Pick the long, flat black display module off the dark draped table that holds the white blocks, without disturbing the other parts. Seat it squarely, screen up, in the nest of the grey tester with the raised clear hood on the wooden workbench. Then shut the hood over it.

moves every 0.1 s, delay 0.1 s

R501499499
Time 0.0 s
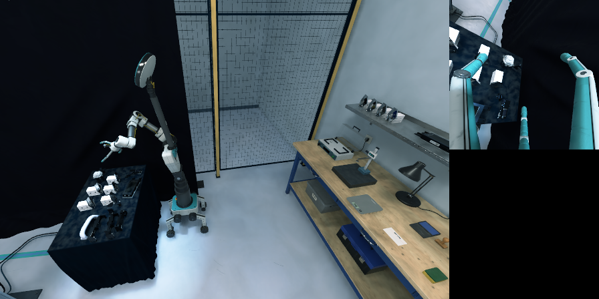C536 R239750578425559529513470595175t500404700i583548700m417548700e290700649

B499502500
B495509501
B491517501
B486526501
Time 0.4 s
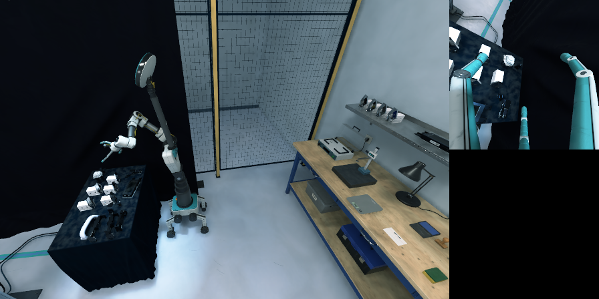C536 R240750577425560528513471595175t500404700i583548700m417548700e291700647

B482534502
B478542503
B475547503
B472552503
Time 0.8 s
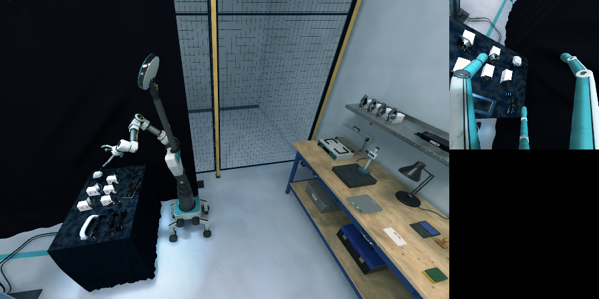C536 R251750560425560528512470595175t500404700i583548700m417548700e300700632

B470555503
B469558504
B468560504
B467560504
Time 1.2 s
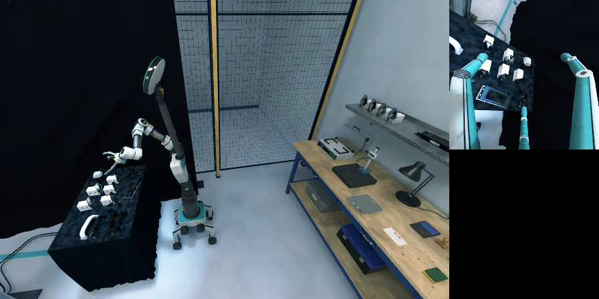C536 R268750536424559527511470595175t500404700i583548700m417548700e316700610

B468559504
B469557504
B471554503
B474549503
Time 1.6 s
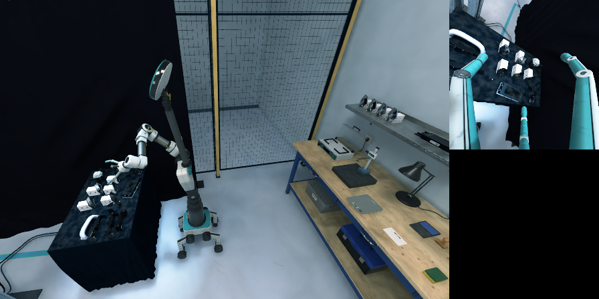C536 R286750511424559527510470595175t500404700i583548700m417548700e333700586

B477543503
B480536502
R501499502 B484529502
B489521502
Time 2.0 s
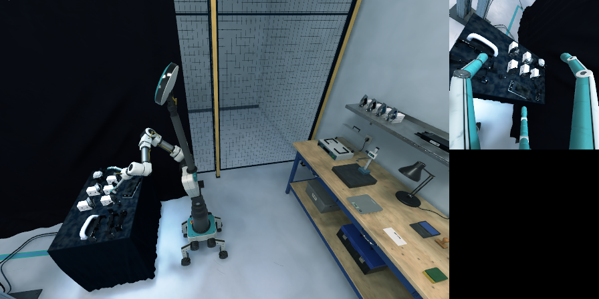C536 R299750494424559526509470595175t500404700i583548700m417548700e346700569

B494512501
hold
hold
hold
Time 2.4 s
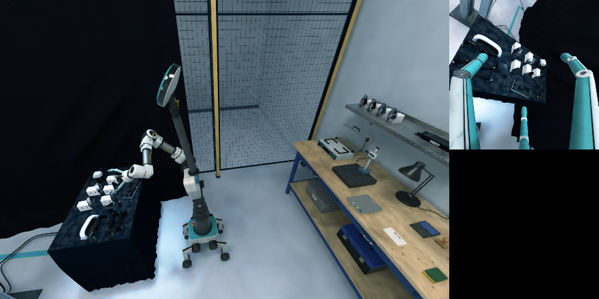C536 R302750490424559526509470595175t500404700i583548700m417548700e350700564

hold
hold
hold
hold
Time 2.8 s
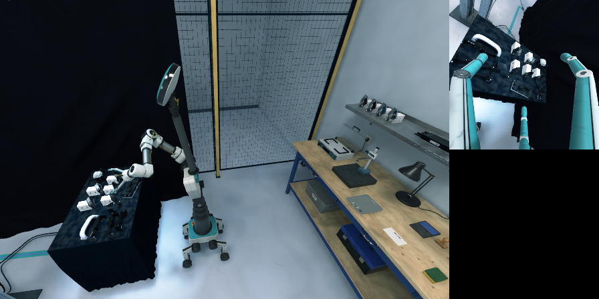C536 R302750491424559526509470595175t500404700i583548700m417548700e350700563

hold
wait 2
R502498499
R502495499e497501501
R503490499e495500501
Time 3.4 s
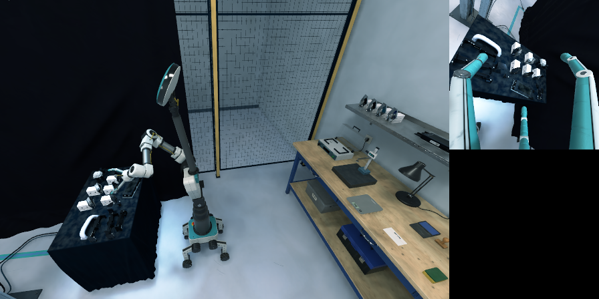C536 R302750490424559526509470595175t500404700i583548700m417548700e350700563

R503484499e494497501
R503480499e496492501
R502475499500500501500e498488501
R502471500e499485501
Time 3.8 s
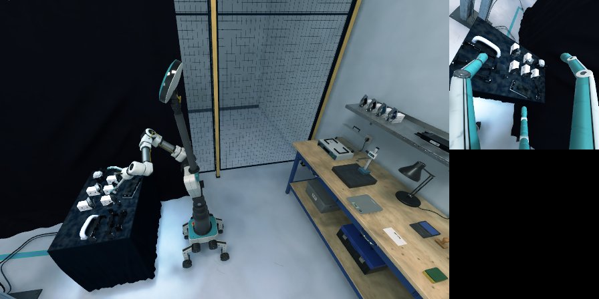C536 R302744490424559526509470595175t500404700i583548700m417548700e349699563

R501468500e500483501
R501470499e501482501
R501475499e501482501
R501477499e500482501
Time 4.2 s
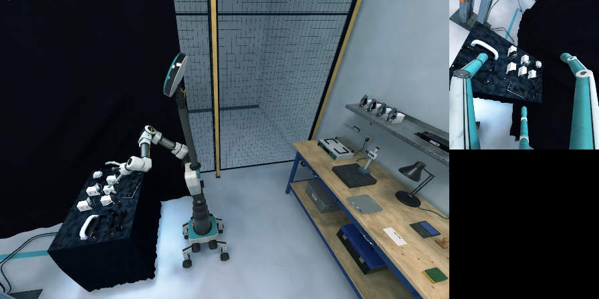C536 R302734491423559526509470595175t500404700i583548700m417548700e349692563

R501474499e500480501
R501472499e500479501
R502472498e501478500
R501475498e500479500
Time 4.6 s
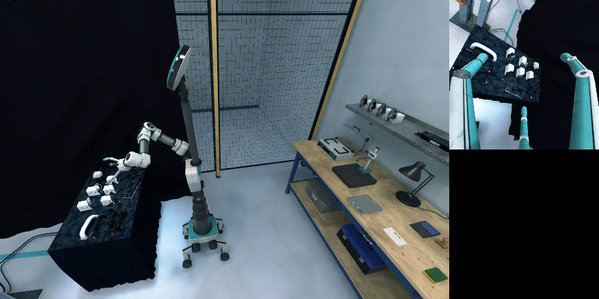C536 R302725491423559526509470595175t500404700i583548700m417548700e349685563

R501475498e500479501
R501474499e499479501
R501473499e499479501
R501474499e499479501
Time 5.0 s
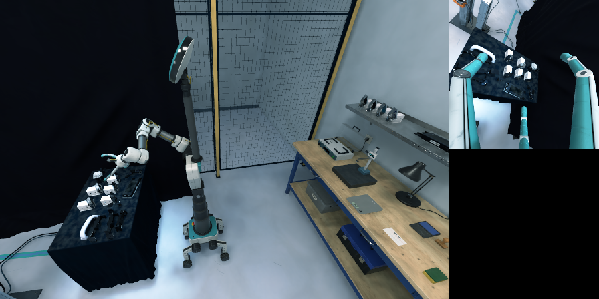C536 R302716491423559526509470595175t500404700i583548700m417548700e350677563

R501474499e499479501
R501476499e498480501
R501475499e499478501
R501474499e501476501
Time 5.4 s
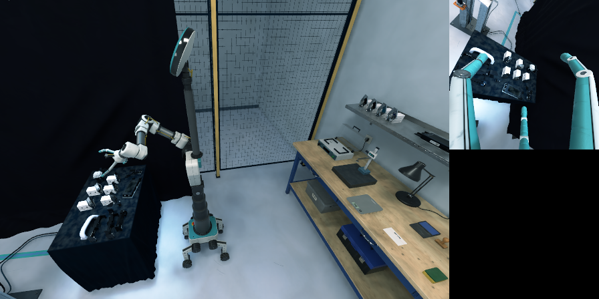C536 R302707490423559526509470595175t500404700i583548700m417548700e350669563

R501475499e501475501
R502474499e502474501
R502475499e501474501
R501474498500500499500e501473501
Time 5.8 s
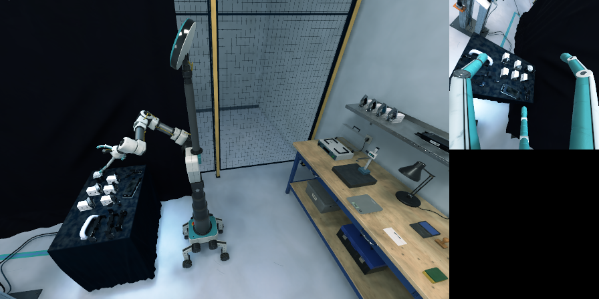C536 R302698491423559526509470595175t500404700i583548700m417548700e350660563

R501473498e501473501
R501474498e501474501
R502477499e500476501
R502482499e499479501
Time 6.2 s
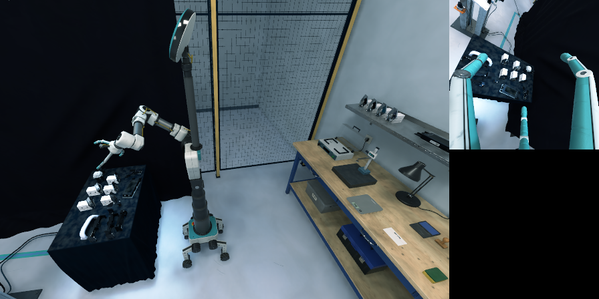C536 R302689490424560526509470595175t500404700i583548700m417548700e351650563

R502488499e498486501
hold
hold
hold
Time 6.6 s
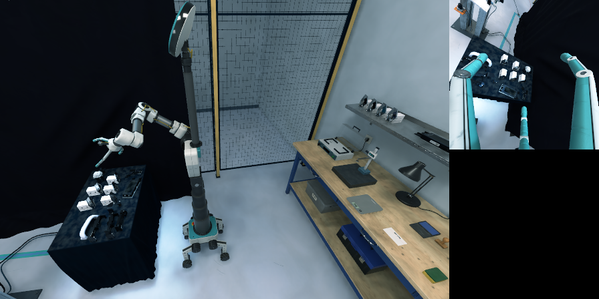C536 R302686490424560526509470595175t500404700i583548700m417548700e351644563

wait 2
R502498499499500501500
R501500497497501500500
R500502494494502500500
R499505491490503500500e491512500
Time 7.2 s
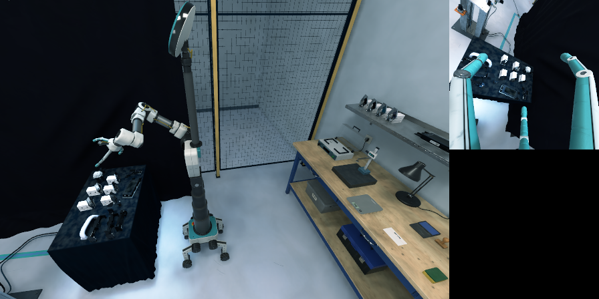C536 R302686490424560525509472595175t500404700i583548700m417548700e350644563

R498508488486504500500e487518501
R497510486482506499500e484523502
R495512485479508498500e484526502
R494513484475511498500e482531502
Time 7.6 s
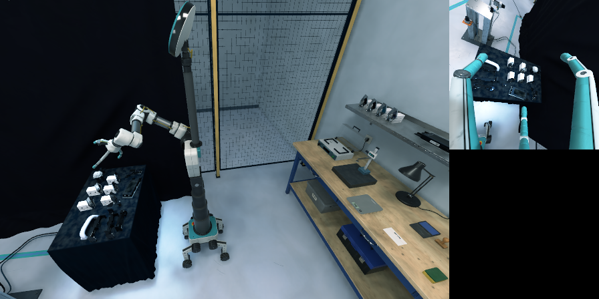C536 R301689486425564519514487598175t500404700i583548700m417548700e347650563

R493515483472513497500e481536503
R491517483468516496500e480541504
R489518483466518494500e480545504
R487519485464521492500e481549505
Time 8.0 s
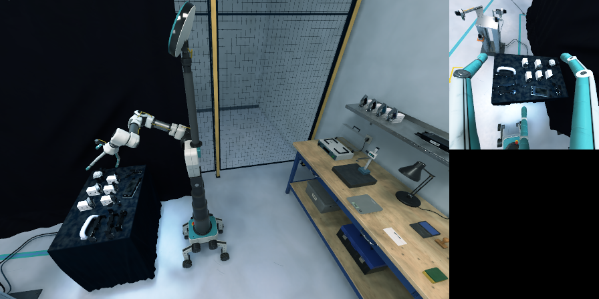C536 R298695480430571508529519594175t500404700i583548700m417548700e340661564

R484521487462525491500e482554506
R481523491460529489500e484558507
R477525495460532488500e487560508
R474528500459535486500e490565510
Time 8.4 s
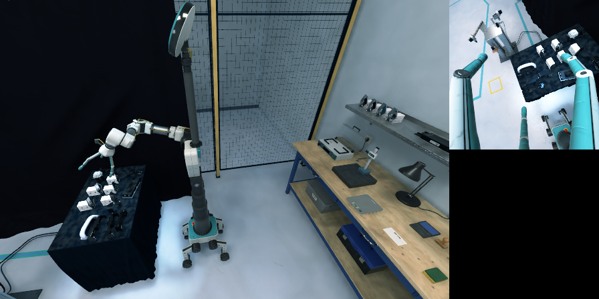C536 R292703475438578492557552563175t500404700i583548700m417548700e334680565

R471532505460538484500
R468536512460541482500e498569511
R465541518461544481500e503572513
R464546525462547480500e507572512
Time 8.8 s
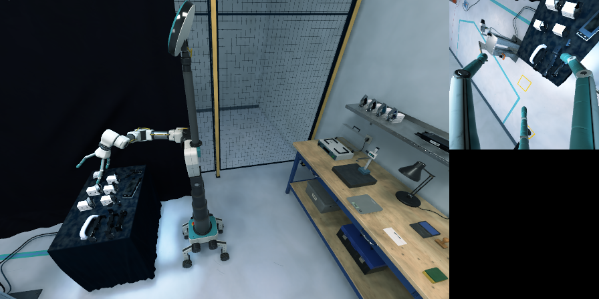C536 R282714475446581478583555501175t500404700i583548700m417548700e331702569

R464550531464549479500e512569515
R465556538467550478500e516567515
R467562544469551478500e520565515
R470567550471552479500e524562516
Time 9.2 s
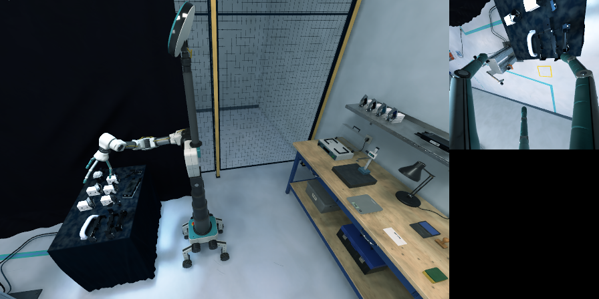C536 R269732486452583470572518433175t500404700i583548700m417548700e335727573

R474571555474553479500e528559517
R479573560476552480500e530555517
R485574562479551481500e532551517
R491574564482550482500e534547517
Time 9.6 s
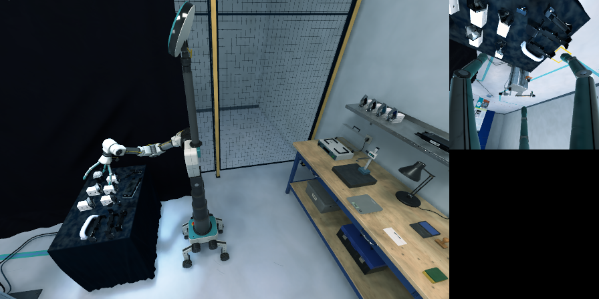C536 R259758505456585471516476404175t500404700i583548700m417548700e344749579

R497573565484548484500
R502570565487545485500
R507567564489543487500
R510561560491540488500
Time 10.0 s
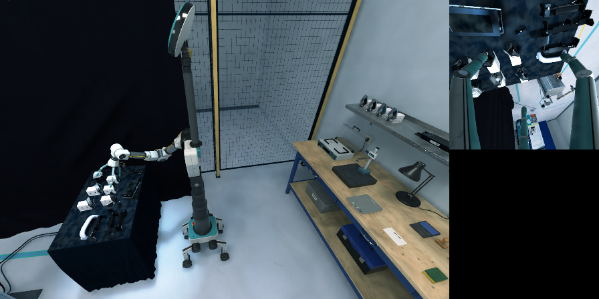C536 R257785530459588478455459421175t500404700i583548700m417548700e357765585

R514556556493536490500
R515549551495532492500
R516543546496528493500
R515536540497524494500e520512511
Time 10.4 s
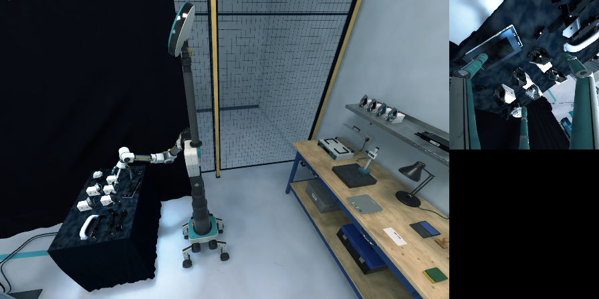C536 R262806551463592486420461455175t500404700i583548700m417548700e369775589

R514528533498520495500e516509510
R511521525499515497500e512506508
R508513516500510498500
R505507509
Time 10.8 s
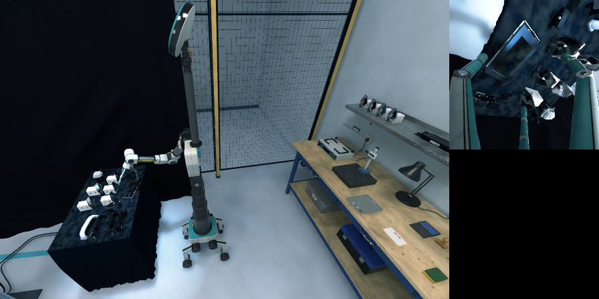C536 R267818564466594492409465479175t500404700i583548700m417548700e375779592

hold
hold
R502498499500500500500
hold
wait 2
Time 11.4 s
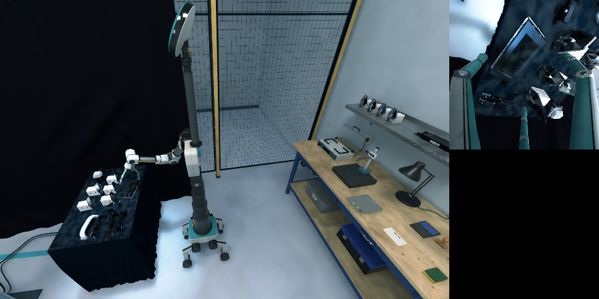C536 R268820567466594494407466484175t500404700i583548700m417548700e377780593

hold
R502498498
R502497498
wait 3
R499507496500503499500
